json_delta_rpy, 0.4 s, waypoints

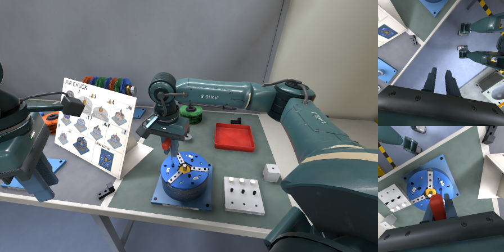R 450 -249 150, 1 -4 -100, 85 53 -1, 17. L 399 31 259, 0 0 -100, -96 27 0, 22. Base. Head -37 34. Camera 99 -53 517, 66 -50 -57, -60 -80 0

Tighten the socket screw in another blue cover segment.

{"right": {"position": {"x": 2.5, "y": 0.1, "z": -1.1}, "rotation": {"roll": -0.1, "pitch": -1.1, "yaw": -51.6}, "grip": 0.00}, "left": {"position": {"x": 0.3, "y": -0.1, "z": -0.1}}}
